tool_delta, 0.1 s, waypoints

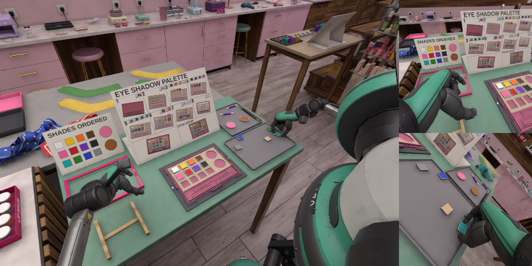R 391 639 746, 0 100 0, -77 0 64, 14, tips 15 27 125, 15 68 126, 7 44 75, -10 40 66, -21 39 60. L -189 551 391, 46 82 34, 60 0 -80, 45, tips 15 -6 124, 15 -87 126, 6 -44 74, -10 -40 66, -22 -39 59. Base. Camera 658, 2 66 75, 100 -3 0

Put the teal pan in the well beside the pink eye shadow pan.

R500500501500500500486t500505499i500494499m500500500r500500499l500500500 L500500501500499500501t500500500i500500500m500500500r500500499l500500500
